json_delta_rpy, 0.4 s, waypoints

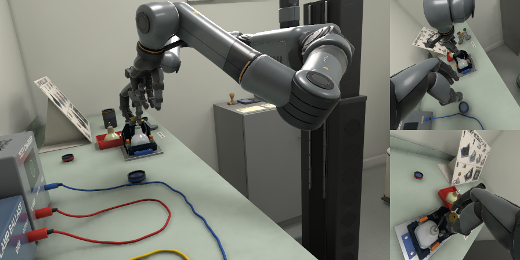R 576 -139 118, 0 0 -100, 56 -83 0, 32, tips 17 22 124, 26 71 125, 6 71 124, -13 40 66. L 536 112 193, 0 0 -100, -31 95 0, 31, tips 16 -23 124, 26 -70 125, 6 -71 125, -13 -41 66. Base. Camera 637 889 322, -25 -93 -26, -95 28 -10

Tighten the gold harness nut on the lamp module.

{"right": {"position": {"x": -0.4, "y": -1.5, "z": 0.7}, "rotation": {"roll": 0.3, "pitch": 0.0, "yaw": 48.3}, "grip": 0.23, "thumb": {"thumb_x": 0.0, "thumb_y": 5.0, "thumb_z": 0.0}, "index": {"index_x": 0.0, "index_y": -5.0, "index_z": 0.0}, "middle": {"middle_x": 0.0, "middle_y": -4.5, "middle_z": 0.0}, "ring": {"ring_x": -0.2, "ring_y": 0.3, "ring_z": -0.6}}, "left": {"position": {"x": -0.6, "y": -1.1, "z": 0.5}, "rotation": {"roll": 0.0, "pitch": -0.2, "yaw": 0.1}, "thumb": {"thumb_x": 0.0, "thumb_y": -0.1, "thumb_z": 0.0}, "index": {"index_x": 0.3, "index_y": 0.0, "index_z": 0.0}, "middle": {"middle_x": 0.0, "middle_y": -0.1, "middle_z": -0.2}, "ring": {"ring_x": -0.2, "ring_y": 0.0, "ring_z": 0.1}}}
